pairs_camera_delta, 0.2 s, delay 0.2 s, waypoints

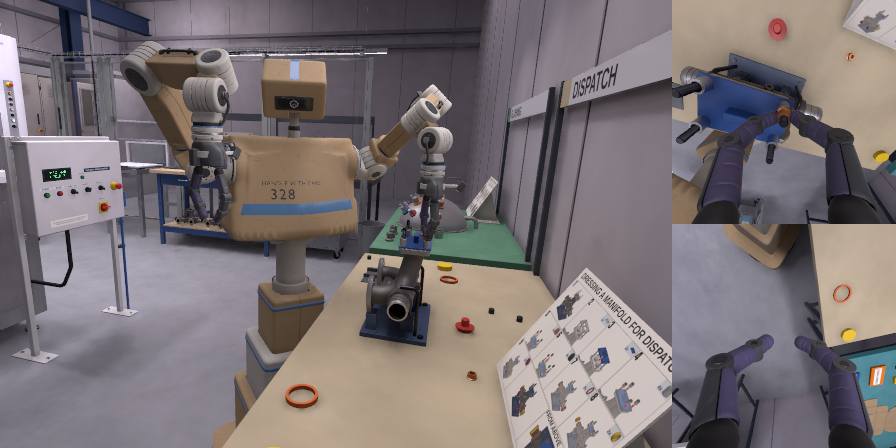R -260 -20 834, -3 98 22, 84 15 -52, 24, tips 0 -20 145, 0 20 146. L 237 24 1043, -3 98 22, 9 22 -97, 11, tips 0 14 146, 0 -14 146. Base. Camera 523, 4 -98 -22

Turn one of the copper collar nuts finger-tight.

R: position x=+0 y=+0 z=+0 rotation rx=-0.1 ry=+0.6 rz=+0.2 grip=+1 thumb thumb_x=+0 thumb_y=+0 thumb_z=+0 index index_x=+0 index_y=-1 index_z=+0 | L: position x=+0 y=-1 z=+1 rotation rx=-1.8 ry=+52.3 rz=+11.6 grip=-11 thumb thumb_x=+0 thumb_y=-15 thumb_z=-6 index index_x=+0 index_y=+18 index_z=-8 | base forward=+0 left=+0 turn_left=-0.1
